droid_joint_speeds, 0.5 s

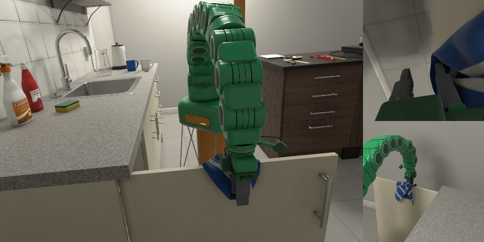R joints -32 20 -9 13 9 22 89, 601 519 821, 0 -1 -100, -71 -71 1, 35. Camera 1055 770 1214, -68 -64 -35, -66 74 -8

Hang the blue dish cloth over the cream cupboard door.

[0.00, -0.02, 0.01, -0.04, 0.00, 0.07, 0.01, 0.63]
